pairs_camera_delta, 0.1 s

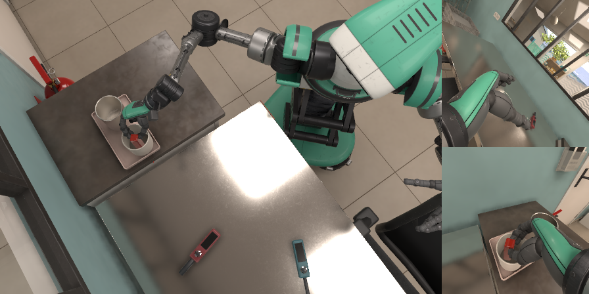R -272 -39 1140, -12 70 70, -98 -19 2, 17, tips 15 30 124, 23 63 125, 6 61 125, -10 43 56, -22 42 51. L 489 144 902, -97 21 13, -18 -95 24, 96, tips 15 12 123, 21 -106 124, 4 -106 125, -13 -107 122, -28 -104 102. Camera 1194, -1 -26 -97

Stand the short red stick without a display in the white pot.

R: position x=+1 y=+3 z=+2 rotation rx=+0.6 ry=-0.2 rz=+0.1 grip=-15 thumb thumb_x=+1 thumb_y=+9 thumb_z=-2 index index_x=-1 index_y=-6 index_z=-2 middle middle_x=+0 middle_y=-4 middle_z=-2 ring ring_x=+0 ring_y=+0 ring_z=+0 little little_x=+0 little_y=+0 little_z=+0 | L: position x=+0 y=+0 z=+0
